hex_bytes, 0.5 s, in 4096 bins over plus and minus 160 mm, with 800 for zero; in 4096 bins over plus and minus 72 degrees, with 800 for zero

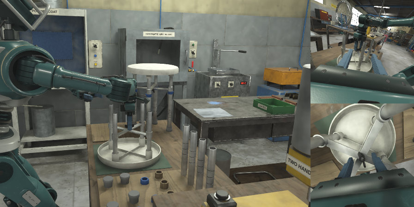R -118 453 1314, 0 100 0, 13 0 -99, 55. L -323 357 1513, 68 0 -73, -73 0 -68, 56. Base. Camera 607, 1 25 97, 100 -2 0

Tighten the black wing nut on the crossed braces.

8038087F97FB8041BF8098008008008008008007E9800800800
